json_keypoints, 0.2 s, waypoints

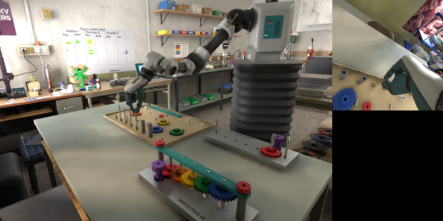R 491 -625 917, 0 0 -100, 60 -80 0, 0, tips 16 38 125, 17 56 126, 6 45 64, -10 43 56, -22 41 52. Base. Camera 1259 -332 1160, -93 -19 -30, -20 98 -3
{"arm": {"points": [490.9, -624.8, 1036.9, 484.8, -617.3, 916.9, 496.8, -633.2, 917.0], "thumb": [15.5, 38.0, 124.7], "index": [16.6, 55.7, 125.9], "middle": [6.2, 45.3, 64.0], "ring": [-9.7, 43.0, 56.5], "little": [-22.0, 41.4, 51.9]}, "base": [0.0, 0.0, 0.000]}

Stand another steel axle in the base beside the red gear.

{"arm": {"points": [491.8, -626.1, 1044.8, 485.8, -618.4, 924.8, 497.8, -634.4, 924.9], "thumb": [16.9, 46.3, 122.0], "index": [17.7, 47.7, 123.3], "middle": [6.2, 45.2, 63.8], "ring": [-9.8, 43.2, 56.3], "little": [-21.7, 41.5, 52.0]}}
